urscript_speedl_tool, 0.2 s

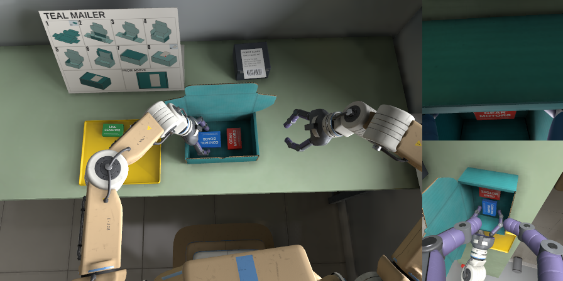R 214 886 298, -48 86 17, 4 21 -98, 25, tips 0 -21 146, 0 21 147. L -20 1091 342, 44 90 2, -4 0 100, 65, tips 0 41 146, 0 -40 146. Base. Camera 1930, 0 96 30, 100 0 0

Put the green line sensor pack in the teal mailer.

speedl(in_tool([0.000, 0.000, 0.000, 0.00, 0.00, 0.00]), a=5) # right
rq_move(203) # right
set_thumb([0.000, 0.000, 0.000]) # right
set_index([0.000, 0.000, 0.000]) # right
speedl(in_tool([-0.047, -0.007, -0.133, 0.00, 0.00, 0.00]), a=5) # left
rq_move(124) # left
set_thumb([0.000, 0.000, 0.000]) # left
set_index([0.000, 0.000, 0.000]) # left
set_base([0.000, 0.000, 0.00])
